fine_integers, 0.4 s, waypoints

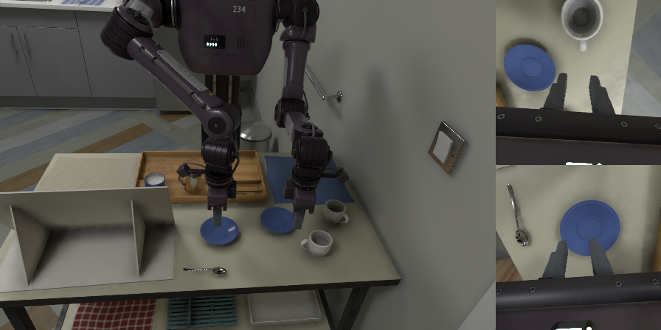R 518 -24 91, -1 0 -100, -100 6 1, 29. L 562 179 121, 0 0 -100, 99 -13 0, 30. Base. Camera 1207 -46 758, -81 11 -58, 8 99 7
51770,-2355,9083,21514,-22818,-112,2942,56217,17887,12145,-23589,-20722,70,2978,0,0,0

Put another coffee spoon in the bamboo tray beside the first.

62941,-5722,8646,20831,-23413,-36,2942,56204,17927,12141,-23584,-20717,64,2978,2,-4,0
